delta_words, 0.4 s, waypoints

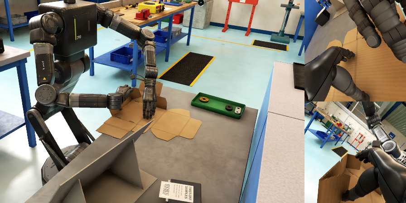R -109 702 1359, 12 79 60, 15 -61 77, 96, tips 15 -10 123, 21 105 124, 4 106 125, -13 107 122, -28 104 102. L 22 762 1342, 1 100 -3, 1 3 100, 96, tips 16 15 121, 21 -106 124, 4 -111 124, -13 -107 121, -28 -102 103. Base. Camera 776, 4 46 89, 100 -8 0

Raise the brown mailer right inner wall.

R left 18 up 16 near 75 tipnear 1 cw 13 close 2t500509501i500491501m500495500r500496500l500497502 L left 9 up 8 away 6 tipaway 1 ccw 1 close 2t497493502i500500500m500514503r500501500l500497499 B500500500
